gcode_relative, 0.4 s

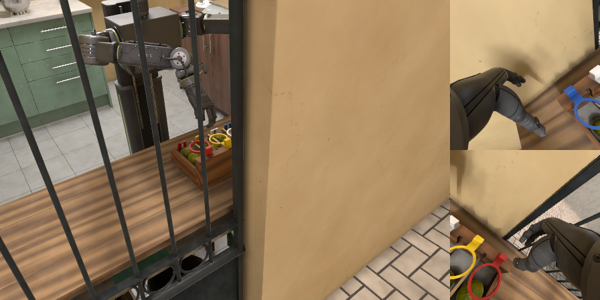R 669 -107 252, -1 0 -100, 100 0 -1, 31, tips 12 17 104, 20 60 105, 5 61 105, -9 34 55, -18 32 50. L 680 177 226, 0 0 -100, -100 1 0, 81, tips 13 11 103, 20 -89 104, 6 -90 105, -8 -34 56, -18 -33 50. Base. Camera 1519 -639 841, -67 47 -57, 59 80 -3

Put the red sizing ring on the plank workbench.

T1 G91 G1 X3.5 Y-1.6 Z-40.6
